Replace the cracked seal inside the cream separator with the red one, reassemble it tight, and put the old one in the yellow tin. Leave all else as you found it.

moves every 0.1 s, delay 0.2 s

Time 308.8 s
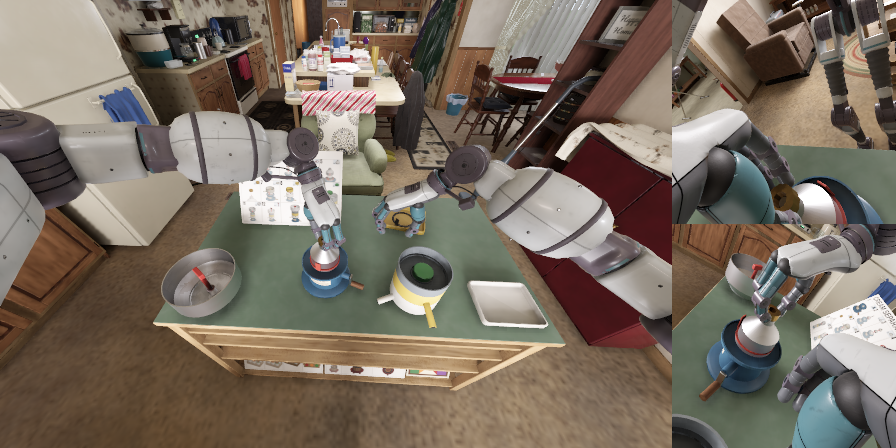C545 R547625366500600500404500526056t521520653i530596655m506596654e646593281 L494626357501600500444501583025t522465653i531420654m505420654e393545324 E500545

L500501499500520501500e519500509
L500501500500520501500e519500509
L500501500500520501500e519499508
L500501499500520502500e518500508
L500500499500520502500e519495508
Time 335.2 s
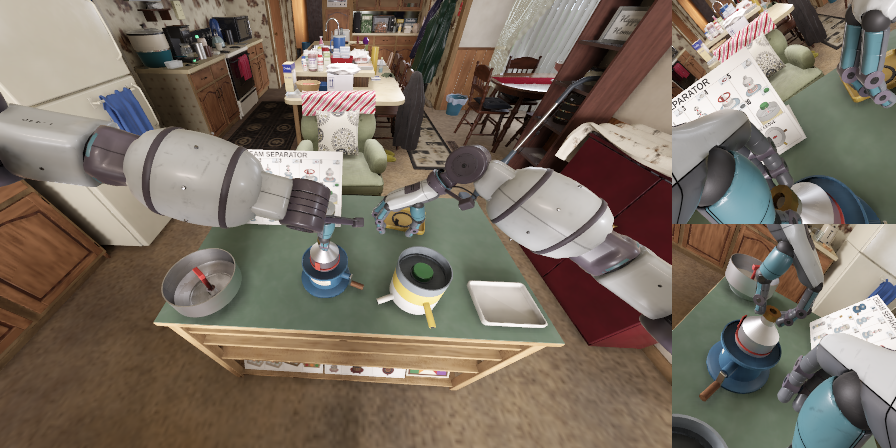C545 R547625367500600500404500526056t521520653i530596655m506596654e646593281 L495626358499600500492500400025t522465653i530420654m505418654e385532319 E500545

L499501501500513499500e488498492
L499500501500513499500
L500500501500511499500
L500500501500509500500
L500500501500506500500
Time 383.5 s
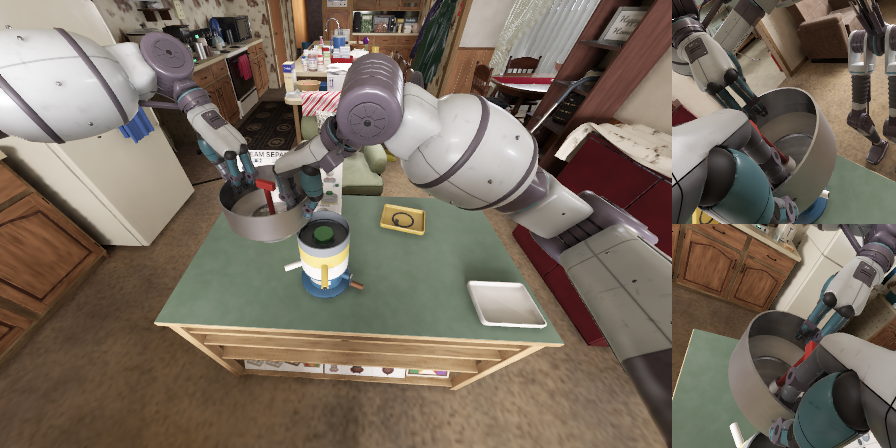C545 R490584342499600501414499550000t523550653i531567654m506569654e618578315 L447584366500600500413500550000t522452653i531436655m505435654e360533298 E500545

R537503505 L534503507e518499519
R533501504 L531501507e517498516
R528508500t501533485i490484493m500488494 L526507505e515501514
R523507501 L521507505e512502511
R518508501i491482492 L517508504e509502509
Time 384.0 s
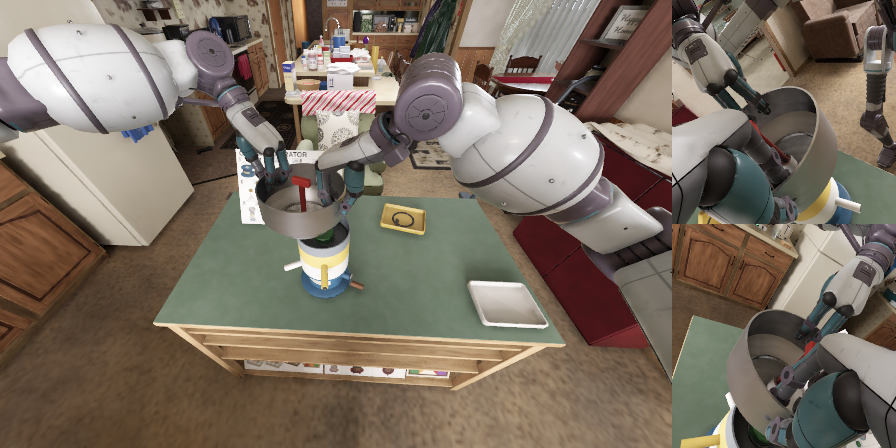C545 R508585345499600500414499551000t528549653i540566654m506568654e632577304 L465585368500600499414500550000t522452653i531436655m505434655e369531307 E500545

R512507502t504531485i496478490 L512508503e506503506
R507504501 L507503503e504501503
Le501499500
R501501499i501477489m502488494 L500501499
hold
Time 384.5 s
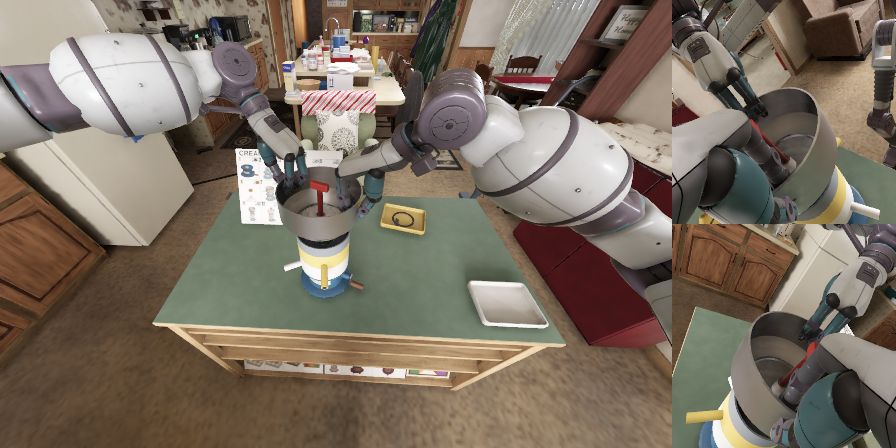C545 R515588346499600500414499550000t521551652i527567654m505569654e637578299 L473587370500600500413500550000t522452653i531436655m505435654e373532310 E500545

hold
Ri498478490
R501501499 L499501500
R501501499 L500502500
R501504499 L500504500
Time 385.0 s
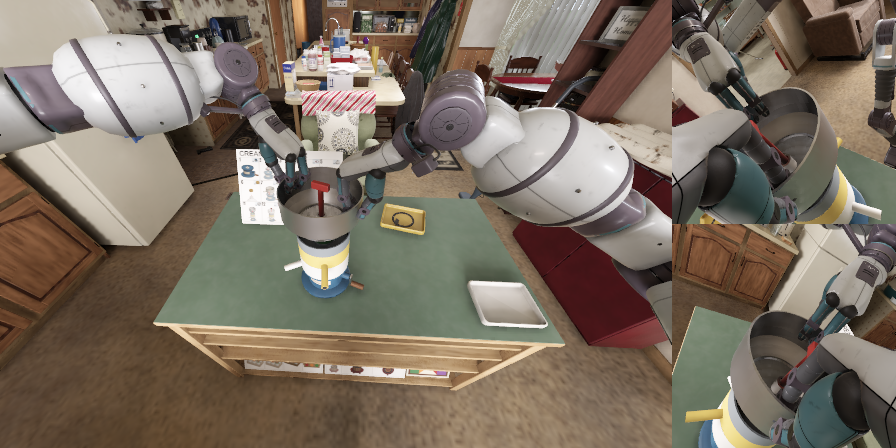C545 R515588346499600500414499550000t523550653i530567654m506568654e637578299 L473588370500600500414500550000t522452653i531436655m505435654e373532310 E500545

R502506500 L500506501
R502509500 L500508501
R502510500 L500510501
R501510500 L499510500
R500507500 L498508499
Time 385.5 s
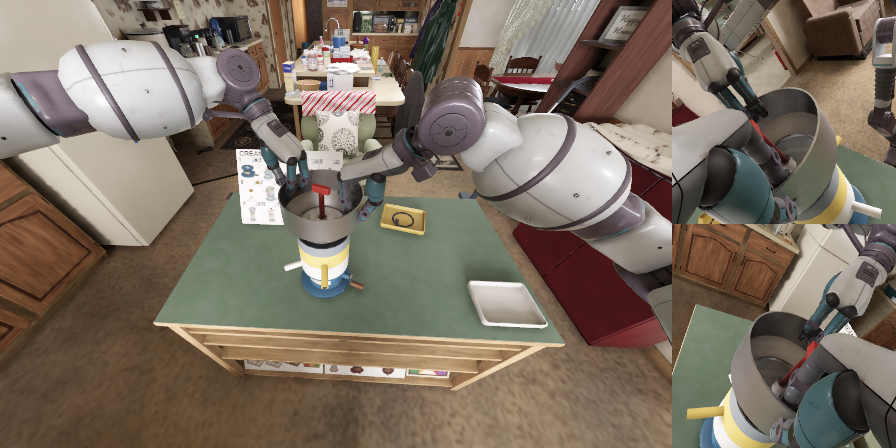C545 R515591346499600500414499550000t522551652i529567654m506569654e638580298 L473591370500600500414500550000t522452653i531436655m505435654e373534310 E500545

R500505500 L498506499e499500499
R500505499 L499505499e499499499
R500505499 L500505500
R501505499 L500506500500500500500
R501503500t504529486i499476489m500489494 L499504500
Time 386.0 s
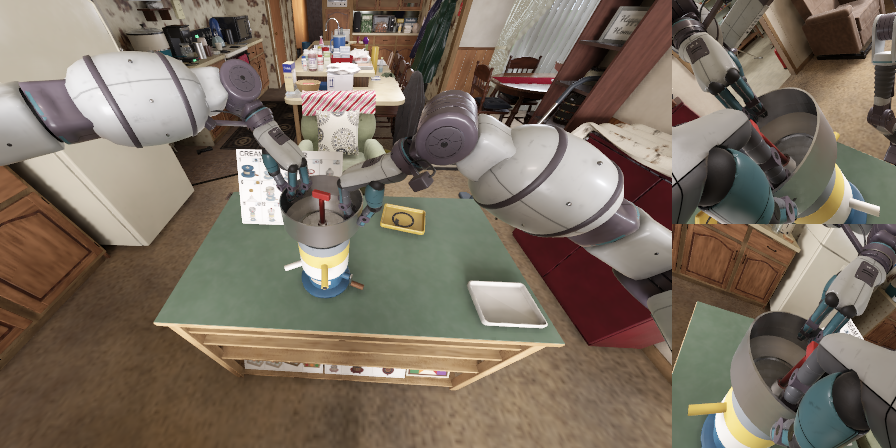C545 R515594346499600500413499550000t522550652i529567654m506569654e638582297 L473594370500600500413500550000t522452653i531436655m505435654e373535310 E500545

R501502500 L499502500
hold
Ri497478489
hold
hold
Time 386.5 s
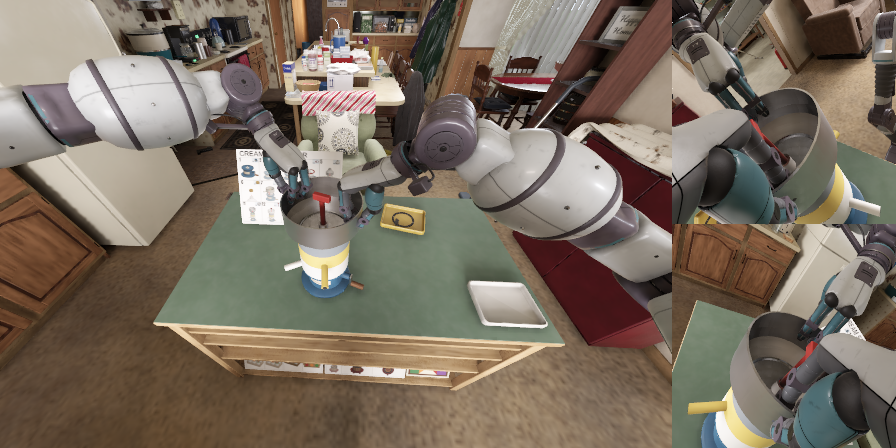C545 R515595346499600500414499550000t523552652i533567655m505567653e638582296 L473596370501600500413500550000t522452653i531436655m505435654e373536310 E500545

R501502500t502515494i500488495m501494497 L499502500t502482494i499513495m501506498
R501502500t501500500i503499500m501500500 Lt500501500i500501500m500501500
Rt501499500i503500500m500501500 Li500499500m500499500
Rt501499500i502500500
Rt501499500i500500499m500501500 Lt500500499i500499499m500499499
Lt500501500m500499500
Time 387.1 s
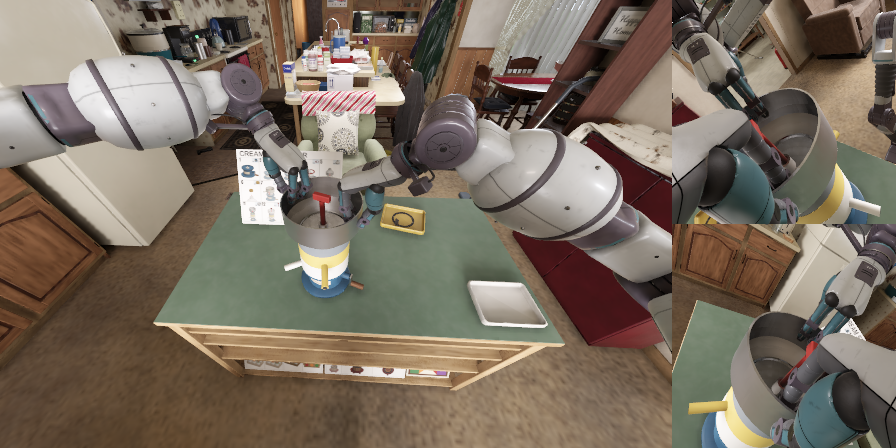C545 R516595346499600500414499550000t523550652i531569655m505569654e638582296 L473596370500600500413500550001t522455653i531434656m505433655e372536311 E500545

Rt500495500i500504500m500505500 Lt500505500i500496500m500495500
Rt499489501i499509500m500510500 Lt500509500i500489499m500490500
Rt498487501i499514500m501513500 Lt500510500i500484498m500487499
Rt499486501i499513500m501512501 Lt500511500i499486499m500488500
Rt499487500i499511500m501510500 Lt500511500i499489500m500489500
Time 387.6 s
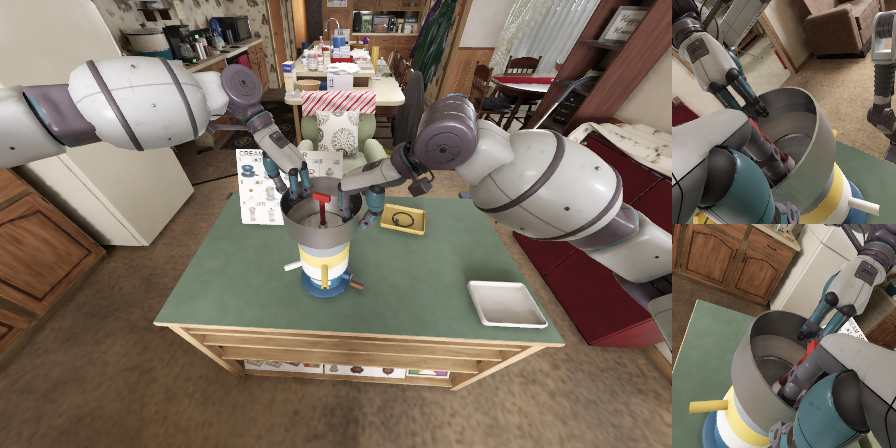C545 R516596346499600500414500550012t523543653i531575655m505576654e638582296 L473596370500600500413500550014t522460653i531427654m505426654e372536310 E500545

Rt500488500i499509500m500510500 Lt500511500i499491501m500490500
Rt500490500i500507500m500508500 Lt500511500i500491501m500490500
Ri500505500 Lt500506500
hold
hold
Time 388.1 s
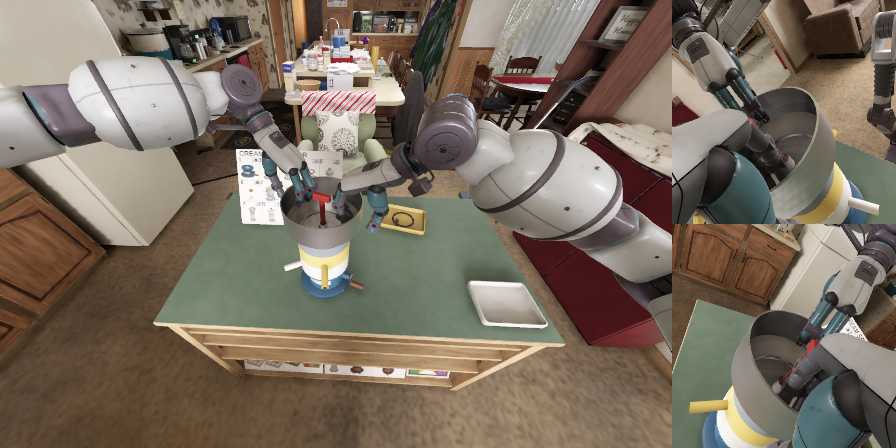C545 R516596346499600500414500550047t522525653i530591655m506592654e638582296 L473596370500600500413500550047t522476653i530409654m505409654e372536310 E500545

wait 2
R499497500 L500497500
R499493500 L500493500
R500486500 L499486500
R501481500 L499482500e500490499
R500476500 L500476500e501487499
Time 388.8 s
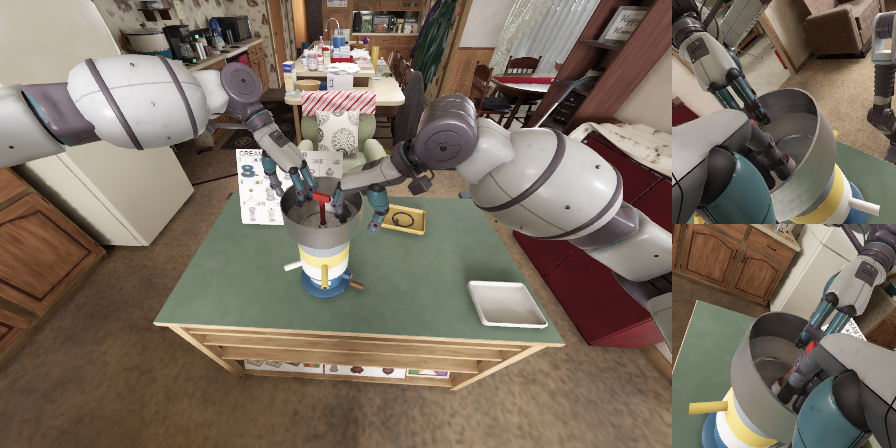C545 R515594345499600500414499550050t522523653i530593655m506593654e638581297 L473594370500600500413500550051t522478653i530407655m505407654e372535310 E500545

R499475500 L501474500e502488500
R499475500 L501474500e501489499
R500479501 L499479500e502491500
R500483501 L500483501
R500488501 L501489502
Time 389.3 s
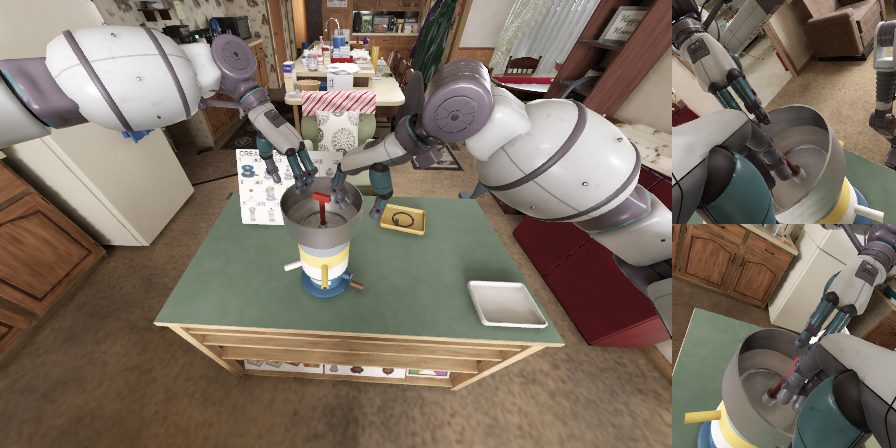C545 R515582345499600500414499550050t522523653i530593655m506593654e636576301 L473583370500600500414500550051t522478653i530407655m505407654e373529310 E500545

L501497501
hold
L500499500
hold
hold
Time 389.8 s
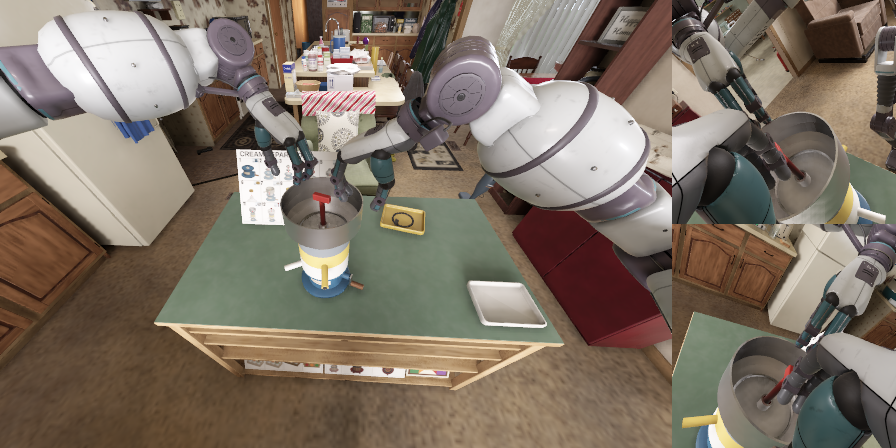C545 R515579346499600500414500550050t522523653i530593655m506593654e636574302 L473579370500600500413500550051t522478653i530407655m505407654e373529310 E500545

R503499498t500497500i500503500m500502500 L497499499t500503500i500496500m501496500
R507498496500501500500t500494500i500506500m500506500 L492498499500499500500t500507500i500493500m501493500
R514497493500502500500t500491500i500509500m500509500 L482496498500498500500t500510500i500490500m500490500
R520496491500502500500t500489500i500510500m500511500 L473494497500497500500t500511500i500489500m500489500e484498486
R526494489500502500500t500488500i500511500m500511500 L467493496500497500500t500511500i500489500m500489500e480498481
R529494487500503500500t500488500i500511500m500511500 L464493495500497500500t500512500i500489500m500489500e479499479
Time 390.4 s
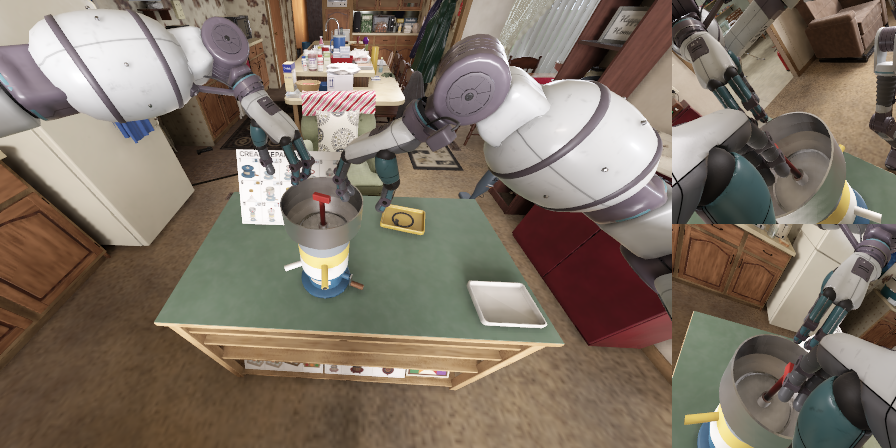C545 R519578344499600500414499552063t521517653i530600655m506600654e640573298 L468578370500600500413500549066t521485653i530399655m506398654e369529306 E500545

R530495486500504500500t500488500i500511500m500511500 L464495491500497500500t500512500i500489500m500489500e477501476
R531501486499504499500t500488500i500511500m500511500 L464501486499496500500t500512500i500489500m500489500e475504474
R531503487499503499500t500488500i500511500m500511500e526493468 L465505483499496500500t500511500i500489500m500489500e475506472
R532504488500503500500t500489499i500510500m500511500 L465504483500497500500t500511500i500491500m500489500e476506471
R532504490500504500500t500491498i500510499m500511500 L465503482500497501500t500509499i500492499m500490500e477504470
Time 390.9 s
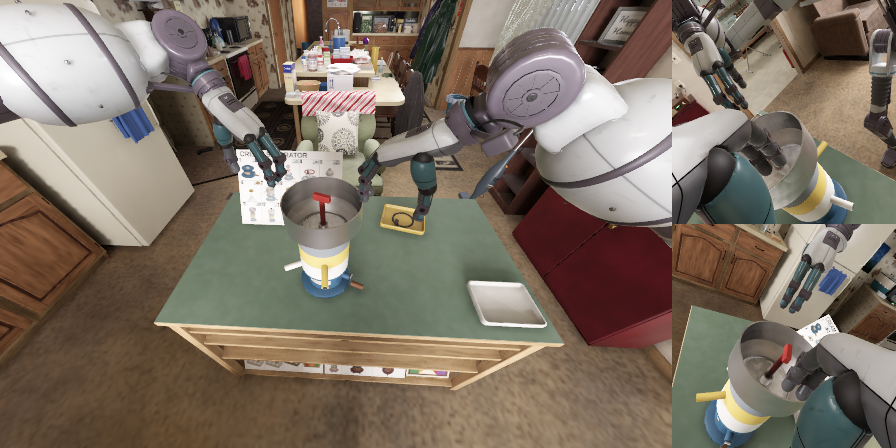C545 R534576337499600500418499557100t521498653i530618655m505618655e653570283 L450576365501600500410501543102t521503653i530381655m506381654e357529294 E500545

R532509489499504500500 L465507479499497501500m500494500e477508469
R531509490499504500500 L465507479499496500500e478508468
R530506492500504499500 L466504481500496500500e479505466
R528507491500503499500 L467508481e482506469
R524505491500502500500 L471507483500498500500
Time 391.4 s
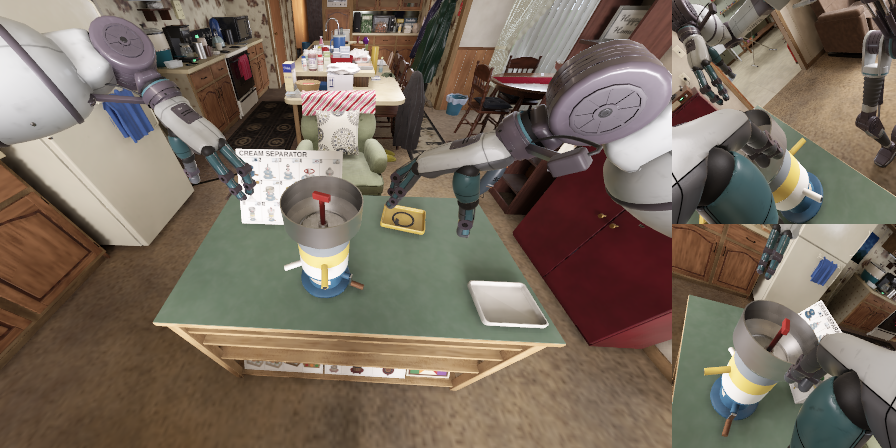C545 R549579332499600500421499562119t521487652i530629654m505630655e665564262 L433578355501600500407501538119t521514652i530371654m506370655e345532277 E500545

R519502494499502500500t500499500 L479504488500498500500
R513502496 L488503492
R507501499 L495502497
R503500501500501500500
R500500501
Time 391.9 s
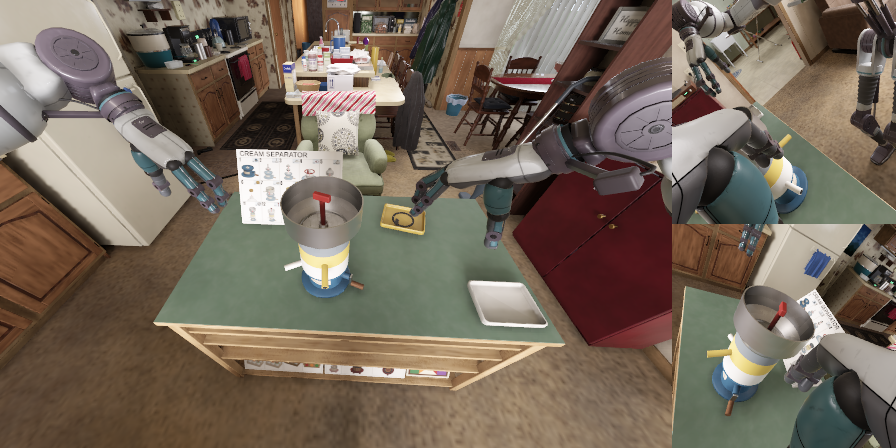C545 R559581329500600500423500564119t521486652i530628654m505630655e670559251 L422581349501600501406500534119t521514652i530371654m506370655e341535268 E500545

hold
L500500500
hold
hold
hold
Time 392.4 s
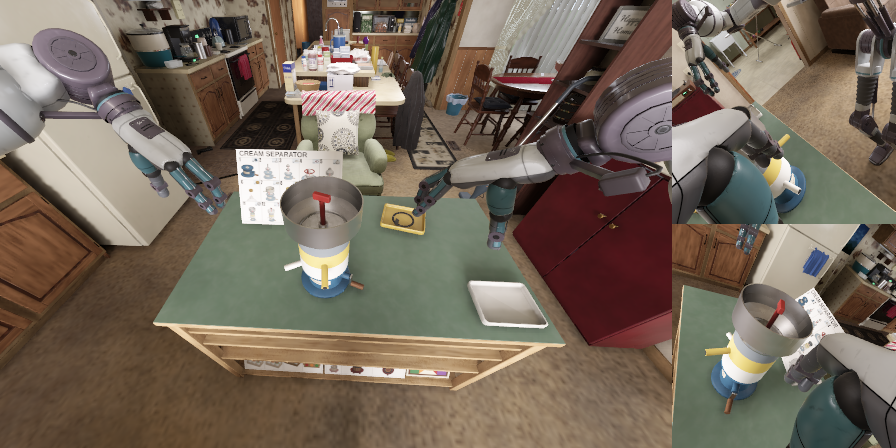C545 R560581329499600500424500565119t521486652i530628654m505630655e670559250 L422581349500600501406500535119t521514652i530371654m506370655e341535268 E500545

hold
hold
hold
hold
hold
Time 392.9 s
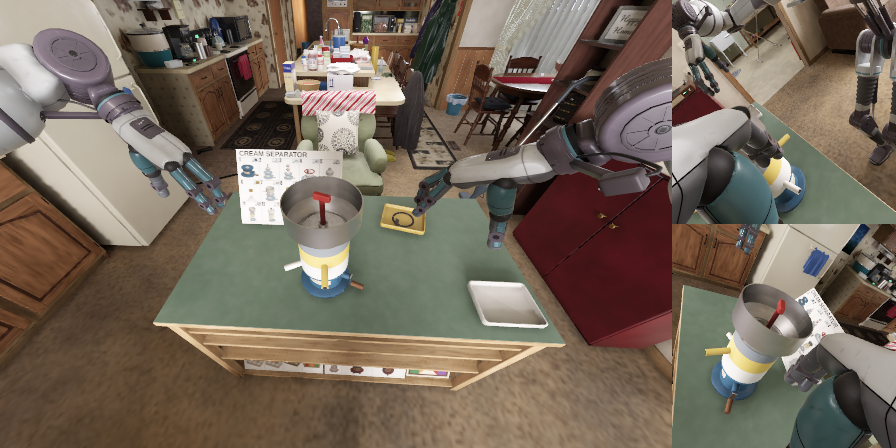C545 R559581329500600500424500565119t521486652i530628654m505630655e670559250 L422581349500600500406500535119t521514652i530371654m506370655e341535268 E500545

hold
hold
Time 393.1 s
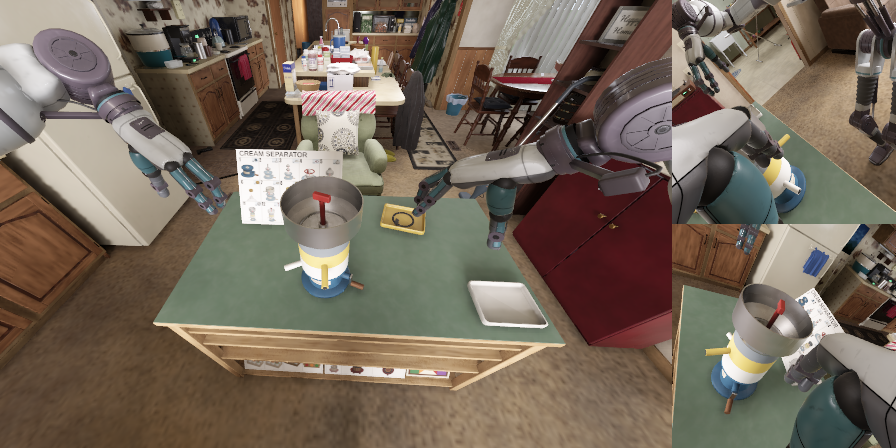C545 R559581329500600500424500565119t521486652i530628654m505630655e670559251 L422581349500600500406500535119t521514652i530371654m506370655e341535268 E500545

hold
hold
hold
hold
hold
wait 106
done
